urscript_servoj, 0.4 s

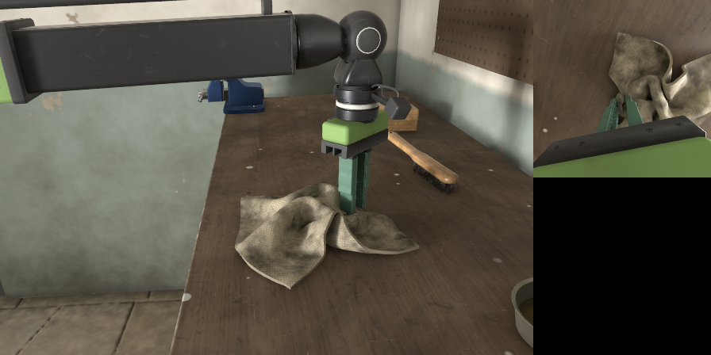R joints -7 319 0 -90 54, 881 99 904, -1 0 -100, -73 -68 1, 18. Torso joints 660. Camera 737 -536 1227, 1 92 -39, 100 -3 -4
servoj([-0.1182, 0.319, -0.0016, -1.5776, 0.9357])
rq_move(214)
set_torso([0.660])

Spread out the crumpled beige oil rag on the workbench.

servoj([-0.1079, 0.309, 0.0049, -1.5734, 0.9256])
rq_move(255)
